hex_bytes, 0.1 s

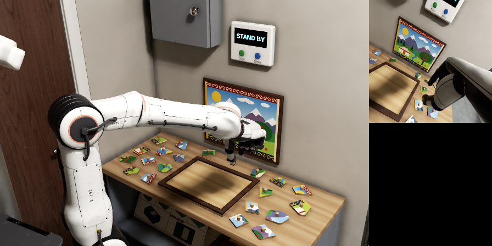R 148 706 1162, -1 97 25, 60 -20 77, 19, tips 22 36 177, 22 90 178, 9 62 105, -14 57 94, -31 56 85. Base. Camera 952, -2 45 90, 100 5 0

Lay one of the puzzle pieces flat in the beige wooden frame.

87088B83E7E080F820E728007B48008027D47F3800800800800800800800800800800800800
